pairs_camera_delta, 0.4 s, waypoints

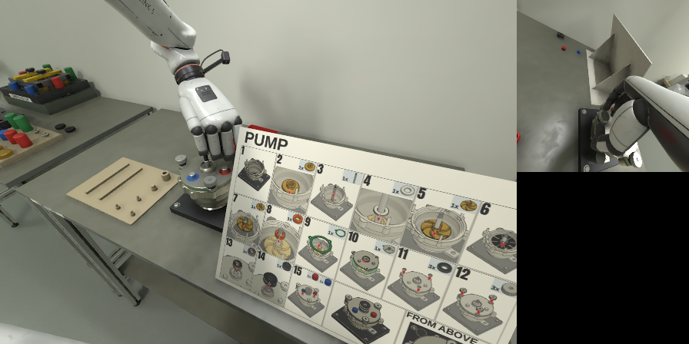R -74 -33 592, 7 80 60, 57 46 -68, 20, tips 25 38 155, 24 96 156, 9 62 105, -14 57 93, -31 55 85. Camera 1321, -5 -77 -63

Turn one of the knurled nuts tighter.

position x=+1 y=+0 z=-1 rotation rx=-1.0 ry=-12.6 rz=-10.7 grip=+1 thumb thumb_x=+0 thumb_y=+0 thumb_z=+0 index index_x=-1 index_y=+0 index_z=+0 middle middle_x=+0 middle_y=+0 middle_z=+0 ring ring_x=+0 ring_y=+0 ring_z=+1 little little_x=+0 little_y=+0 little_z=+0
